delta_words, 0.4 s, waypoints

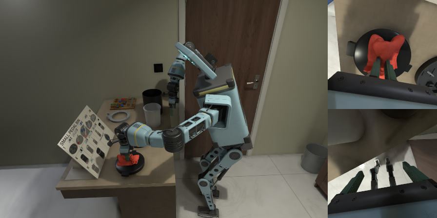R 40 791 1353, 0 100 0, 25 0 97, 110. L -256 828 864, 0 100 0, 0 0 100, 13. Base. Camera 1773, -2 50 87, 100 5 0

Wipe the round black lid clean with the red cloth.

R left 1 tipaway 0 L right 2 up 59 near 1 tipright 1 close 3 B500499500
